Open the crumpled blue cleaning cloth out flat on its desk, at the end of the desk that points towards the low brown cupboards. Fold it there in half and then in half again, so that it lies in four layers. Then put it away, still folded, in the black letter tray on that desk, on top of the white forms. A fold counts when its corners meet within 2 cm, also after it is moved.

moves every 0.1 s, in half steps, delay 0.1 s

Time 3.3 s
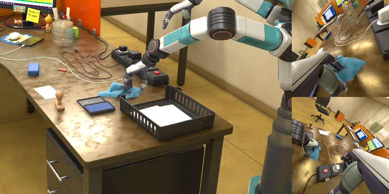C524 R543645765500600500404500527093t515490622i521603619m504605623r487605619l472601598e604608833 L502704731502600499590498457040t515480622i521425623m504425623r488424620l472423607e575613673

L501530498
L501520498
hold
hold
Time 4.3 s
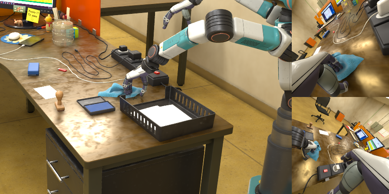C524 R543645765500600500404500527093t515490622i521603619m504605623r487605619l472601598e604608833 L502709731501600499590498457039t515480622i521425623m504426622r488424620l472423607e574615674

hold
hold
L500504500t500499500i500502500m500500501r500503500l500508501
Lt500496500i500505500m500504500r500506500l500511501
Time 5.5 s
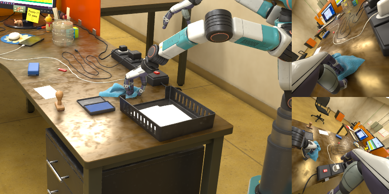C524 R543645766500600500404500527093t515490622i521603619m504605623r487605619l472601598e604608833 L501709731501600499590499457022t515472622i521436623m504435623r488438620l472437608e573615674

Lt500495500i500502500m500504500r500506500
Lt500495500m500503501r500506500l500502500
L503506502t500495500m500503501r500506500l500502500
R501498503 L503508502t500495500i500502500m500503501r500506500l500502500
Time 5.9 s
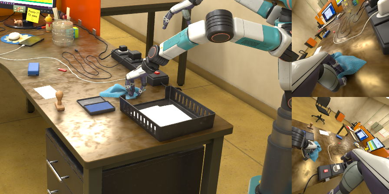C524 R543645765500600500404500526093t515490622i521603619m504605623r487605619l472601598e603608833 L501709730501600499591499458012t515467622i521440622m504440622r488445620l473445607e574615674

Lt500495500i500504499m500504501r500505500l500505499
Lt500494500i500505499m500503501
Lt500494500i500504499m500503501
R500500500 Lt500494499i500503499m500504500
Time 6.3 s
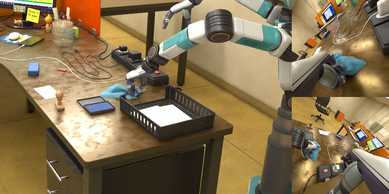C524 R543645765500600500404500527093t515490622i521603619m504605623r487605619l472601598e604608833 L501709731501600499590499457002t515462623i521444621m504445623r488452620l472449606e573615674

L504508498t500493499i500504499m500499500
Lt500497499
Li500503500
L503508499i500505498
Li500505499
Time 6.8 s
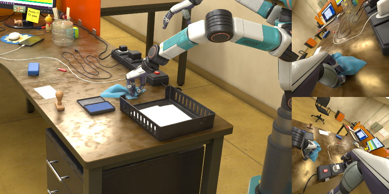C524 R543645765500600500404500527093t515490622i521603619m504605623r487605619l472601598e604609833 L501709731501600499590499457002t515461623i522444621m504445622r488452620l472450606e573615674

hold
Li499497501
Li499500500
Li499503499
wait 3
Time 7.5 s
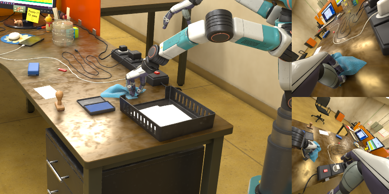C524 R544645765500600500404500527093t515490622i521603619m504605623r487605619l472601598e604608833 L501709731501600499590499457002t515461623i521444621m504445622r488452620l472450606e573615674

Li500502500
hold
L503508499t500494498i500499500r500496500l500497501
Lt501486495i500504499m500502499r500497500
Lt502480492i499507498m500504499
Lt502478490i499509497m500505498
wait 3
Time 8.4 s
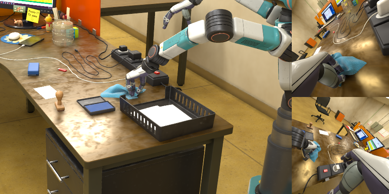C524 R544645765500600500404500527093t515490622i521603619m504605623r487605619l472601598e604608833 L502709731501600499590499457000t515460623i520444621m504445622r488449620l472448607e573615674

Ll500501500
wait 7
L501510498
hold
L502508497
hold
hold
L498464499
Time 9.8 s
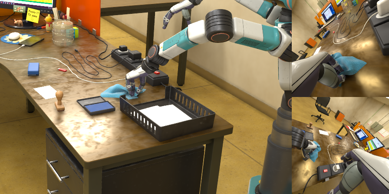C524 R543645765500600500404500527093t515490622i521603619m504605623r487605619l472601598e604608833 L501709731501600499590499457000t515460623i520443621m504445622r488449620l472448607e573616674

L497430498
L496408500
L498408496
L494408494500490500500e519476481
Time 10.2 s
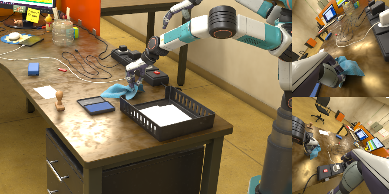C524 R543645765500600500404500527093t515490622i521603619m504605623r487605619l472601598e604608833 L501697731501600499590498457000t515459622i520444621m504445622r488449620l472448607e576610672

L493410488500480500500e521476483
L494408484500476500500e521470490
L494408484500474500500e518476490
L494408484499472502500e515478495
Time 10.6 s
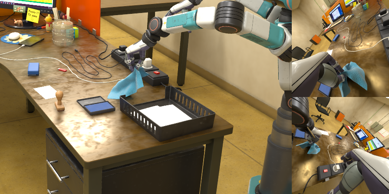C524 R543645765500600500404500527093t515490622i521603619m504605623r487605619l472601598e604609833 L499677728501600499595499468000t515459622i520444621m504445622r488449620l472448607e581604668

L495412482499470502500
L494410484500472500500e513474506
L494408484500472500500e508482505
L494412484500472500500e507478514
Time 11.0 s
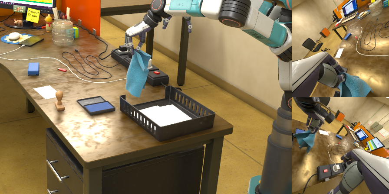C524 R543645765500600500404500527093t515490622i521603619m504605623r487605619l472601598e604608833 L498654724501600500600499492000t515459622i520444621m504445622r488449620l472448607e585598668

L494416487499474502500e502484516
L498448492499484502500e498496506
L499484494
hold
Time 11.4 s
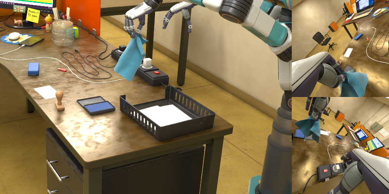C524 R543645765500600500404500527093t515490622i521603619m504605623r487605619l472601598e604608833 L497640722500600500600500507000t515459622i520444621m504445622r488449620l472448607e585596670

hold
hold
hold
hold
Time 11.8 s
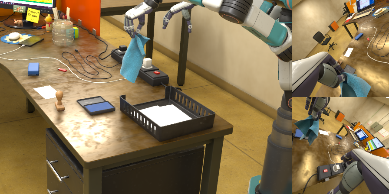C524 R543645765500600500404500527093t515490622i521603619m504605623r487605619l472601598e604608833 L497641721500600500600500508000t515459622i520444621m504445622r488449620l472448607e585596670

L502498501
hold
hold
hold
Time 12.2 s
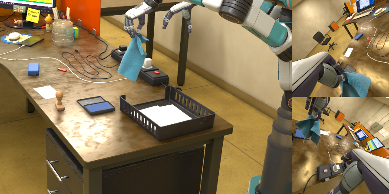C524 R543645765500600500404500527093t515490622i521603619m504605623r487605619l472601598e604608833 L497640721500600500600500507000t515459622i520444621m504445622r488449620l472448607e585596670

hold
hold
hold
hold
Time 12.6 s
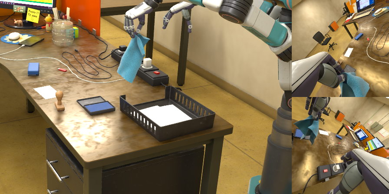C524 R543645765500600500404500527093t515490622i521603619m504605623r487605619l472601598e604608833 L497640722500600500600500507000t515459622i520444621m504445622r488449620l472448607e585596670

hold
hold
hold
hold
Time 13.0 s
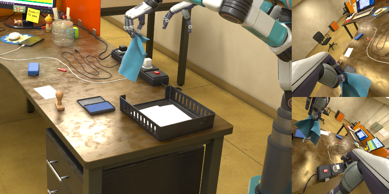C524 R543645765500600500404500527093t515490622i521603619m504605623r487605619l472601598e604608833 L497641722500600500600500507000t515459622i520444621m504445622r488449620l472448607e585596670

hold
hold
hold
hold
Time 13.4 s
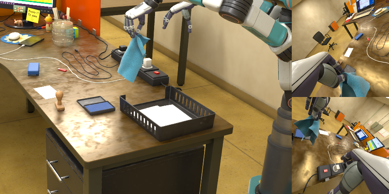C524 R543645765500600500404500527093t515490622i521603619m504605623r487605619l472601598e604608833 L497641722500600500600500507000t515459622i520444621m504445622r488449620l472448607e585596670

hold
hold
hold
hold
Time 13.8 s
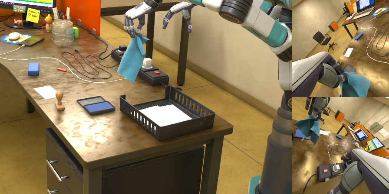C524 R543645765500600500404500527093t515490622i521603619m504605623r487605619l472601598e604608833 L497641722500600500600500507000t515459622i520444621m504445622r488449620l472448607e585596670

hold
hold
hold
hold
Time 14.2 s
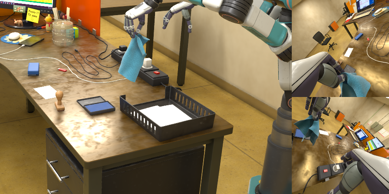C524 R543645765500600500404500527093t515490622i521603619m504605623r487605619l472601598e604608833 L497641722500600500600500507000t515459622i520444621m504445622r488449620l472448607e585596670

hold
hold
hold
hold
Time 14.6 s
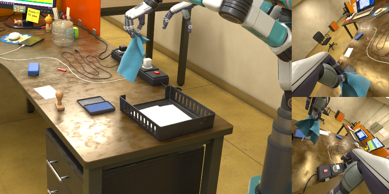C524 R543645765500600500404500527093t515490622i521603619m504605623r487605619l472601598e604608833 L497641722500600500600500507000t515459622i520444621m504445622r488449620l472448607e585596670

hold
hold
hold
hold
